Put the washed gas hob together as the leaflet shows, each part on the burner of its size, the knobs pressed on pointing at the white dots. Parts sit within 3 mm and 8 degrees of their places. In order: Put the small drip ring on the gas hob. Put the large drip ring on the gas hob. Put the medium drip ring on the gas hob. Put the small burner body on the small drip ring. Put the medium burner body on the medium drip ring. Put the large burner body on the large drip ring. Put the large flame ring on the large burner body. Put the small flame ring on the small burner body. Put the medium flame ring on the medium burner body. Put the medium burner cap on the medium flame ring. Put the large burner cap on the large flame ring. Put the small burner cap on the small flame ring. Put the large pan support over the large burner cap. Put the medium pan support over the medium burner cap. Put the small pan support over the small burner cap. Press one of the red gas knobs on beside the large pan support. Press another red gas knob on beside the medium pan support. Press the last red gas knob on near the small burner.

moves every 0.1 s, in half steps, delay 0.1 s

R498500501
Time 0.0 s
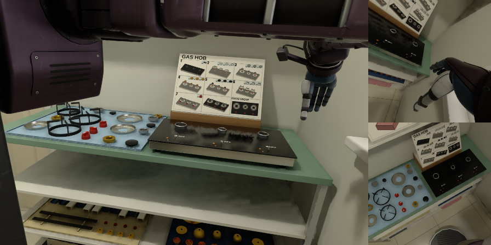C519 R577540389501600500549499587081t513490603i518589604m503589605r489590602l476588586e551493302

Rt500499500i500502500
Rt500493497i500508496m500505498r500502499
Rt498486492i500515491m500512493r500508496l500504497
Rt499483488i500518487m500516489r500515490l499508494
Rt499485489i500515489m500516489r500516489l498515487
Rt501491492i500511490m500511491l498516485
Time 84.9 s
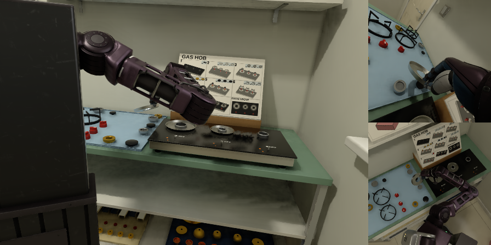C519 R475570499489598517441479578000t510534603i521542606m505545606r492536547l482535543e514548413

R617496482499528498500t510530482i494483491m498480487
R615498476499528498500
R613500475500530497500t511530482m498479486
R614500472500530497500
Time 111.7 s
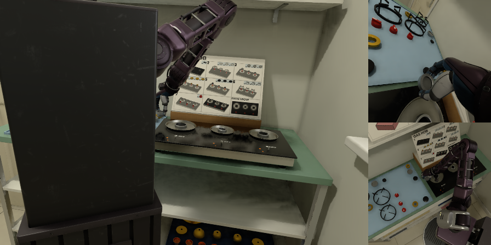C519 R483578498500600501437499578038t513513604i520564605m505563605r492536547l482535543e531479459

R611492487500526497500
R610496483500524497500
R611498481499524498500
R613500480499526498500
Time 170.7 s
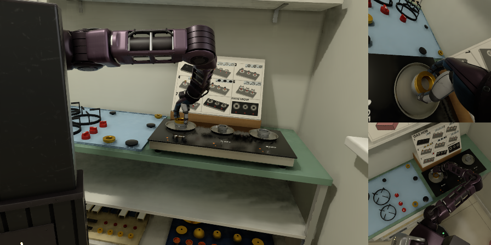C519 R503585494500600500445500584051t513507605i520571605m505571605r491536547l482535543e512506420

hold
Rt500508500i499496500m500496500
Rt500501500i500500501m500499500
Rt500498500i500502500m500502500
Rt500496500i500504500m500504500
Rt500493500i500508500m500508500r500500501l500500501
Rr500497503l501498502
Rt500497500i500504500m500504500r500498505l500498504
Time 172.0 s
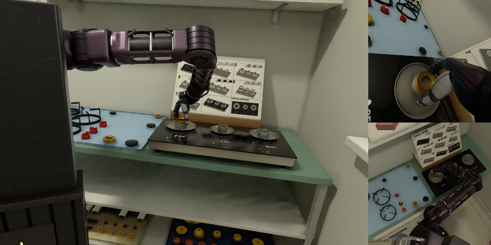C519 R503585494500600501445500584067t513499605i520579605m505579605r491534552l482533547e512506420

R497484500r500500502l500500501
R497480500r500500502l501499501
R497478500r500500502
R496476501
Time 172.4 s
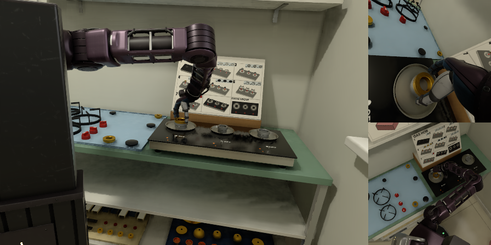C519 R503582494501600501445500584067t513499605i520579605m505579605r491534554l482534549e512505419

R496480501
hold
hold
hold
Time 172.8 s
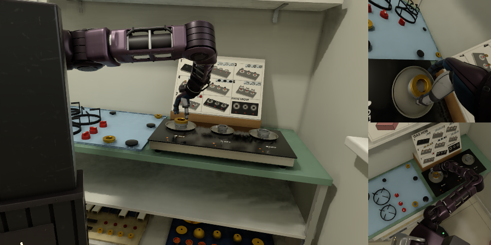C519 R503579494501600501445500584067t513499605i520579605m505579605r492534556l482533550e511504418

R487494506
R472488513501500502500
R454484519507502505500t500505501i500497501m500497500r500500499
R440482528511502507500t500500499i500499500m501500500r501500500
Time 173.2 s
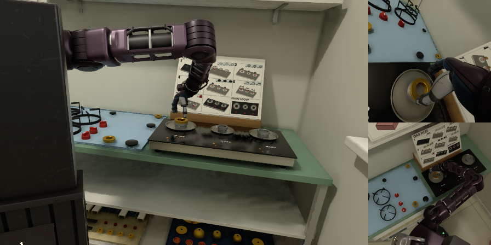C519 R500578495500600501446499584067t513499605i520579605m505579605r492534556l482533550e511503419

R428484538516506507500t500504500i500498500m500498500r500500499
R419486546519508510500t500500499m500499500r500500501e498488533
R415490554519512510500t500504501i500499500m500496500r499500500
R416492558519514510500t500501500i500501500m500499500
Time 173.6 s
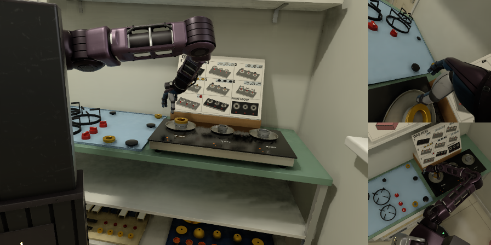C519 R486575503494599512449487585062t513503604i520577606m505577605r492534555l482533550e511501422

R427496557516514507500t500499500i500499500
R442500550512514506500
R453502544508514504500t500499500i500499500
R457504545505516503500t500501500m500499500e463462587
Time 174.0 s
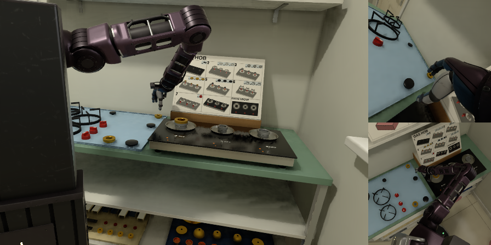C519 R474574514491597522459477588061t513503605i520576606m505576605r491534555l482533550e508493436

R463508559503522500500t500506500i500498500m500497500e460478590
R469512572499528498500t500501500i501500500m500499500
R477518586495532497500i500499500
R486524594489534496500t500499500m500499500
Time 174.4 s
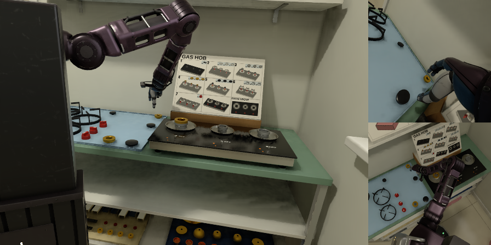C519 R468575526494597523472476593057t513505605i520575606m505575605r491534555l482533550e500487454

R497532601485534497500m500499500
R507538603482530497500i500499500
R511542599480526498500t500504500m500498500
R516540593480524498500t500501500m500499500
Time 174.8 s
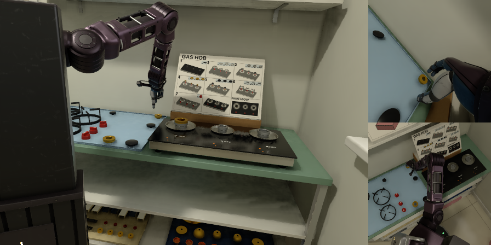C519 R468582545500599513492487599057t513505605i520574606m505574605r491534555l482533550e483486476

R518540579483520498500t500503500i500499500m500498500
R519540564487516500500t499500500i500498500m500499500
R514532540492510499500t500503500i500499500m500498500
R510516518t500499500i500499500m501500500
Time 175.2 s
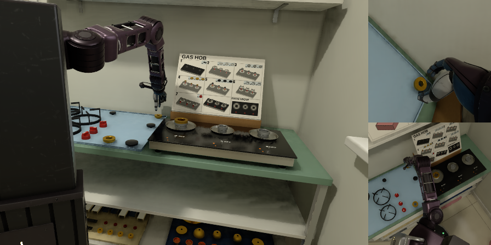C519 R471591560501600502505498600053t512507605i520573605m505572605r491534555l482533550e469496489

Rt500499500
Rm500501500
hold
hold
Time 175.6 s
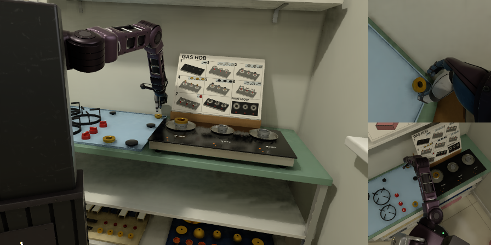C519 R472592561502600501506499600053t512507605i520573605m505572605r491534555l482533550e468500491

hold
hold
R500496497
R502496496
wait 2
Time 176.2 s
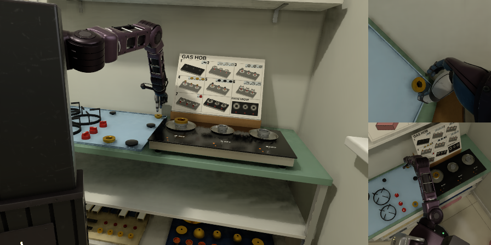C519 R472592561502600501506499600053t512507605i520573605m505572605r491534555l482533550e468500491

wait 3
R497496497e503502497
Re503504495
Re502506493
Re502508493
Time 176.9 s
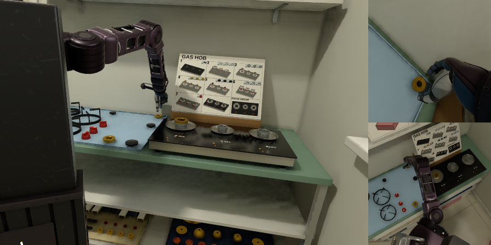C519 R472592561502600501506499600053t512507605i520573605m505572605r491534555l482533550e468500490

R499496498e501508492
Re501510489
Re501512489
Re501512489
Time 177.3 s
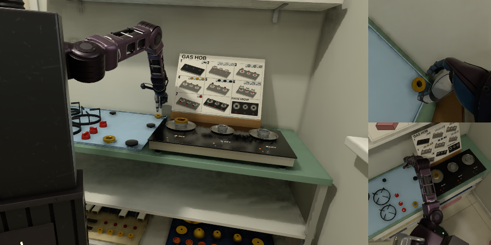C519 R472592561502600501506499600053t512507605i520573605m505572605r491534555l482533550e468501489

Re500514490
Re498516488
R499498498e498516488
Re500514490
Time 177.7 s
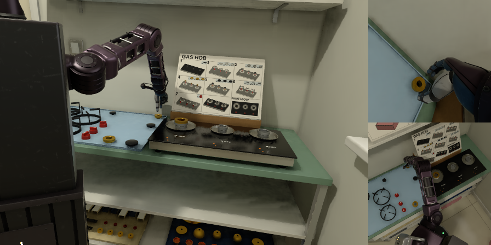C519 R472592561502600501506499600053t512507605i520573605m505572605r491534555l482533550e468503487

Re502512493
R499500498
hold
hold
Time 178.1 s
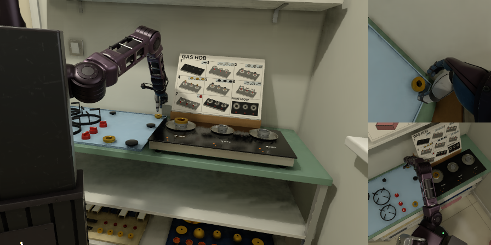C519 R473592561502600501506499600053t512507605i520573605m505572605r491534555l482533550e468505485

R497500497
hold
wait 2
R498504501t500502500m500499500
R501510504t500507500i500497500m500496500r500500499l500500499
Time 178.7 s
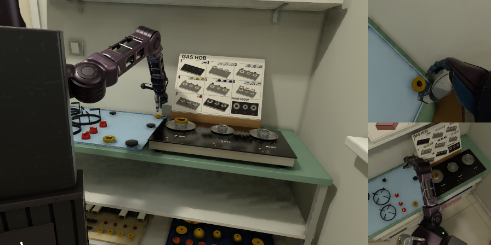C519 R472592561502600501506499600053t512507605i520573605m505572605r491534555l482533550e468505485

R501516507t500503500i500499500m500498500r501500500l500500501
R502520506501502502500t500499500m500501500l500500501
R501520504m500502500r500500501l500500501
R500518500
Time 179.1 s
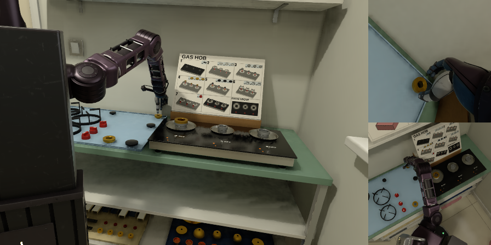C519 R473596562501600501506499600049t512509605i520571605m505571605r492534555l482533550e468508486

R498512501
R497510500
hold
hold
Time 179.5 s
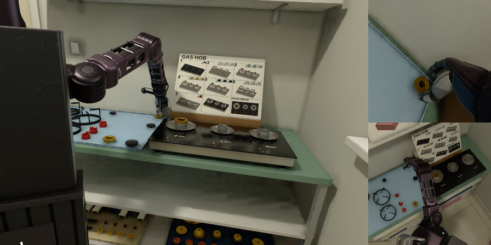C519 R473598563501600501507499600051t512508605i520571605m505572605r491534556l482533550e468511487

hold
R500504497499500498500t500501500m500499500
R500510497t500505500i500498500m500497500r500500499l500500499
R500516497t501500500i500501500m500499500r500501500e508518501
R500516497t500506500i500497500m500497500r500500499
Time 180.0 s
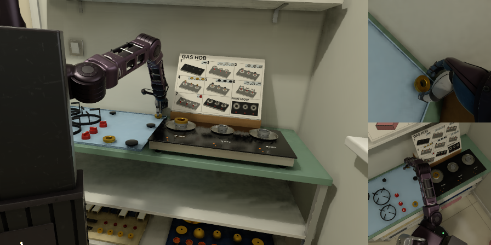C519 R473600563501600501507499600048t512510605i520571605m505570605r491534555l482533550e468512488

R499514498t500499500i500499500m500499500r500500501
R497510497
R497506497m500501500l500500501
hold
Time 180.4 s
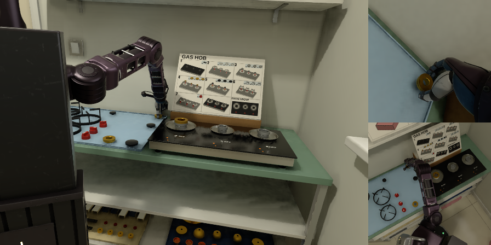C519 R473603563501600501507499600046t512510605i520569606m505569606r492534556l482533550e469514488

hold
hold
Rt500505500i500495500m500495500r500500499
hold
Ri500495500m500495500
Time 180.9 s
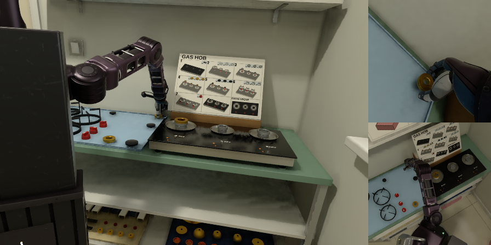C519 R473603563502600501507499600043t512511605i520567606m505567606r492534556l482533550e469515488

Rt500504500i500495500m500495500
Rt500501500i500500499m500495500
Rt500499500i500501500m500494500
Rt500504499i500497499m500499499
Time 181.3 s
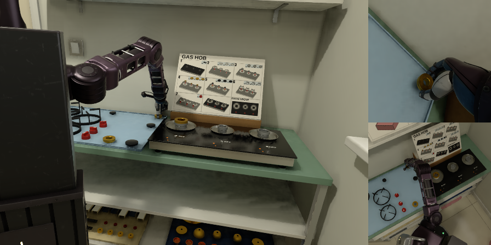C519 R473603563502600501507499600038t512513605i520565605m505562606r492534555l482533550e469515488

Rt501511498i500494499m500497498r500500498l501500498
hold
Rt501508499i499496500r500500497
Rt501509499i499495500l501500498
R499496498t501511498m500496499r500500498
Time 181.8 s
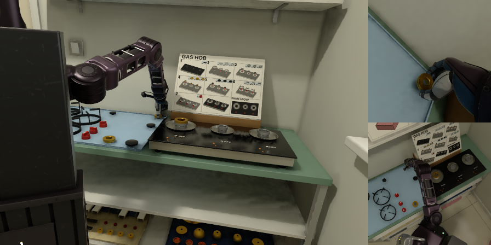C519 R473603563501600501507499600036t513515604i520564605m505562605r492534553l482533548e469515488

R497486497i499494499r500500498l500500498
R498472494t501512498i499493499m500495499r500500498l500500498
R496454488i499492499r500500498e509466482
R492440478503500500500r500500498l500500498
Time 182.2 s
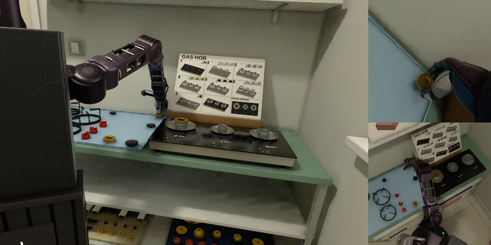C519 R473600562502600501507499600035t513515604i520564605m505562605r492533551l482533546e469513488

R488428460506498498500t501513498m500494499r500501498
R486422442509498498500t501514497i499491498l500501498
R482426424510496500500t501515497m500493498
R483434413510496500500r500501499
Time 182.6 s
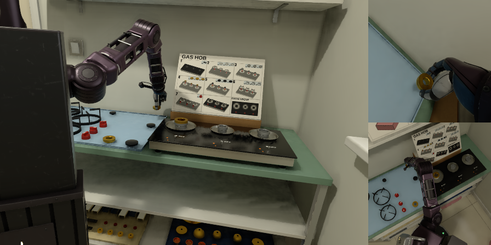C519 R471587555502600505506495600035t513515604i520564605m505561605r492534548l482534544e467500482

R487446405510494500500m500494498l500501499e488424438
R490452402512494498500e510436427
R497460399513494500500
R507466398510494500500r500501499e543460413
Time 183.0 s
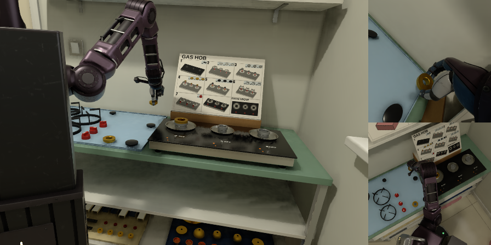C519 R469577538502599513502487599034t513515604i520564605m505561605r492535548l482535543e465484470

R521472395507494499500
R533474398506494501500
R551480407
R568486419
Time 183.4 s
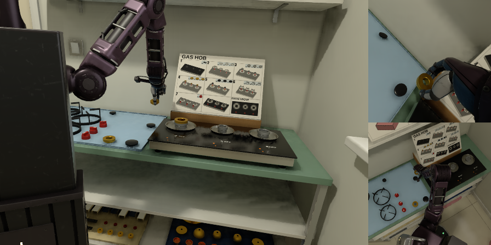C519 R473571519501598519499481598034t513515604i520564605m505561605r492536547l482535543e473477453

R581492429497500500500
R587494439494502499500
R592498448493504498500
R597500457492506499500
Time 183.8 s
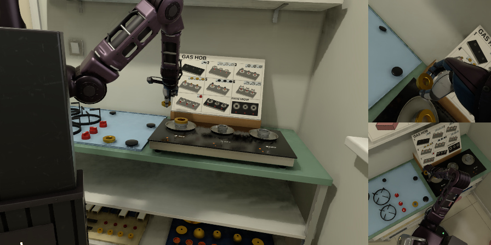C519 R489570506501598518499482598034t513515604i520564605m505561605r492536547l482535543e486480432

R598502462492506499500
R599502466490508500500e553578423
R601504469490508500500
R601504472490508500500e533564465
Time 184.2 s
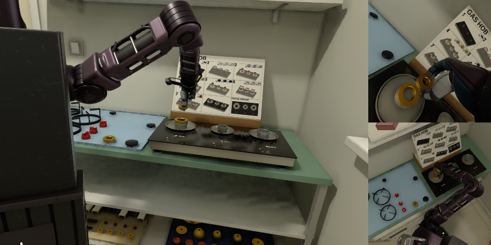C519 R508570498501599513504487599034t513515604i520563605m505561605r492536547l482535543e498494414

R603506475490508500500
R603510475489508499500
R598512477490508500500
R590514478492510499500
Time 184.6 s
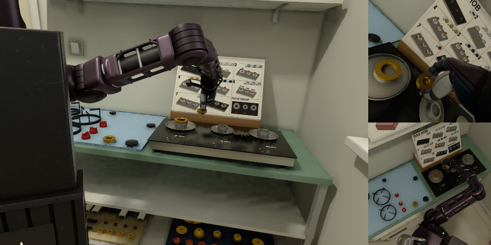C519 R528572493501600506509494599034t513515604i520563605m505561605r492536547l482535543e504506408

R580518481492508499500
R567522484493506498500
R552526488494504499500
R541526490497504500500
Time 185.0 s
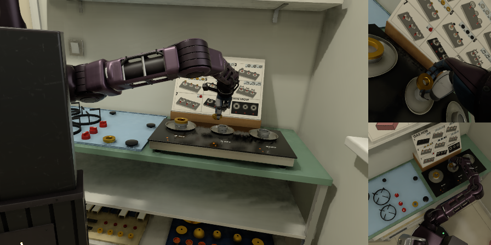C519 R543576489500600502513498599034t513515604i520564605m505561605r492536547l482535543e508515410

R526524494
R515518496499502498500
R503510500
hold
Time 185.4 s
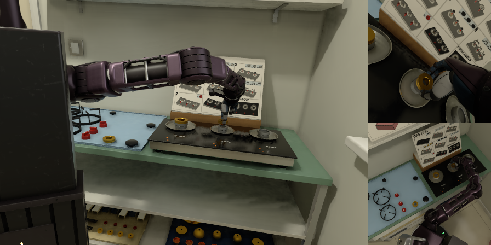C519 R548581488500600500515500599034t513515604i520564605m505561605r492536547l482535543e510520412

hold
R497498500
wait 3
R495498504
hold
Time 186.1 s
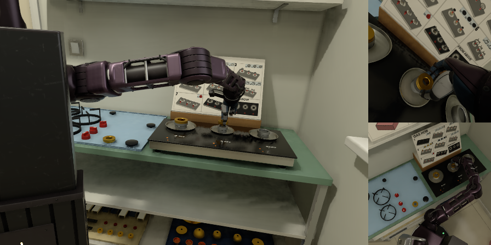C519 R549581488500600500515500599034t513515604i520564605m505561605r492536547l482535543e510520412

hold
hold
R499502498501500504500
R502504499503500510500
R500506500502500512500
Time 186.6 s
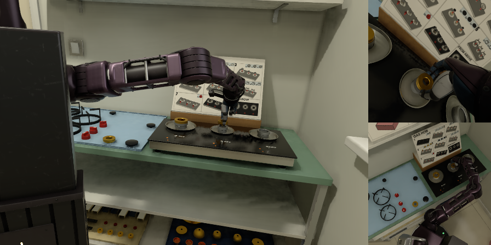C519 R548582488500600501515500599034t513515604i520564605m505561605r492536547l482535543e510520412

R498506501
R498508501t500515497m500495499
R497508500
R497508500
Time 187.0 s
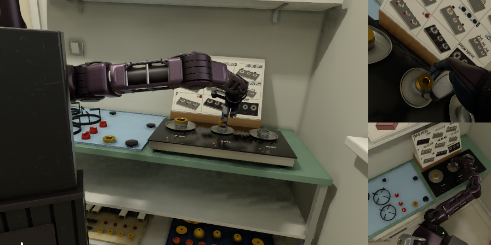C519 R549583488494600501515500599034t512515604i520564605m505561605r492536547l482535543e510523413

R496508501
hold
hold
R497504500
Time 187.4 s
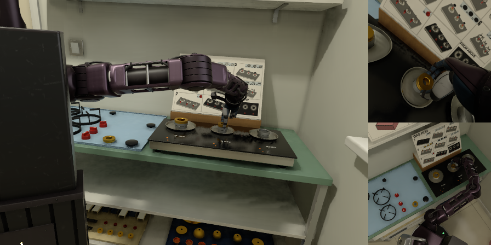C519 R549584488494600502515499599034t511515604i520563605m505561605r492536547l482535543e511524413

R497508500t501511498i499493499m500496499
Rt500504500i500498500m500499500
Rt500499500i500501500m500501501
Rt500497500i500503500m500503501
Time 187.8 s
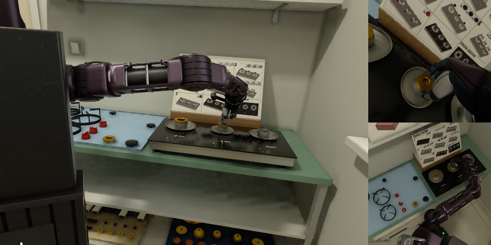C519 R549585488495600502515499599035t511515604i520564605m505561604r492536547l482535543e511524413

Rt500495500i500505500m500506501
Rt501493500i500508500m500511501r500500503l500500502
Rt501495500i500505500m500513502r500499503l500499503
Ri500502500r500498507l501498506
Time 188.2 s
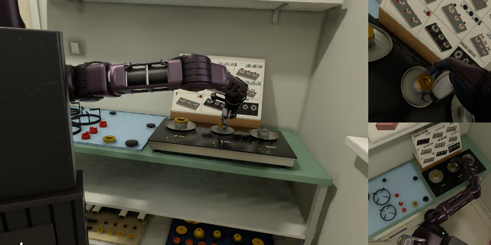C519 R549585487495600502515499599044t511510604i520569605m505565604r492536547l482535543e511524413

Rm500502500
R496496501m500498500l500499504
R496494501r500500502l500500502
R496490501
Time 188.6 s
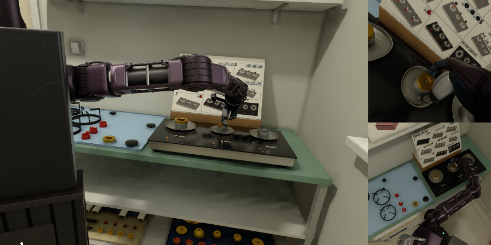C519 R549585488494600501515499599052t512507604i520571605m505573605r492534554l482533549e511524413

R496484501
R497480500
R498482501e499490506
R498482501
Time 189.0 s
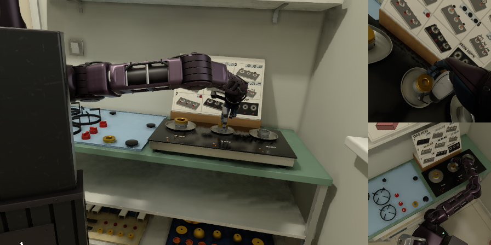C519 R548583488494600501515500599052t512507604i520571605m505571605r492534555l482533550e510523413

R498482501
R497486500
hold
hold
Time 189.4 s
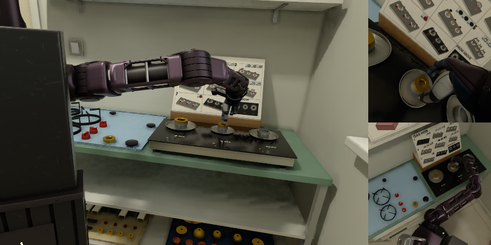C519 R549580488494600501515500599052t512507604i520571605m505571605r492534555l482533550e510521413

hold
R498496501
R498484501e501488504
R498466501e501468504
R496448501e501450504
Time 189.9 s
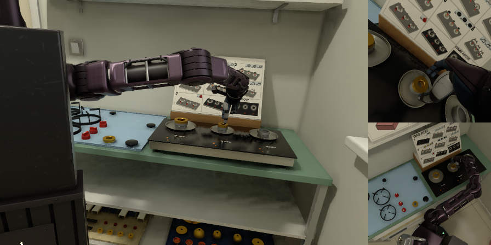C519 R549578488494600501515500599052t512507604i520571605m505571605r492534555l482533550e510520413

R496440501e500446503
R496436501e500446503
R497440500e500450503
R498448501e500456503
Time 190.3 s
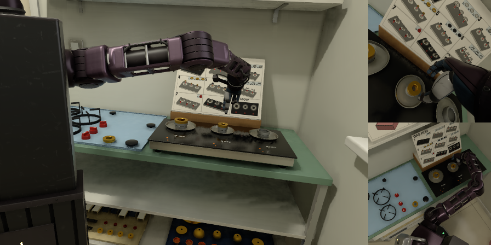C519 R549567488494600501515500599052t512507604i520571605m505571605r492534555l482533550e510510413

R497456503e503460503
R497462503e503462503
R496474501e503470503
hold
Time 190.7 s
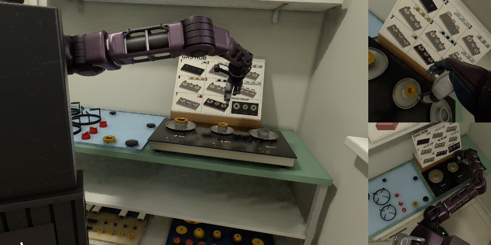C519 R549558488494600501515499599052t512507604i520571605m505571605r492534555l482533550e510501413

hold
hold
hold
hold
R494498502
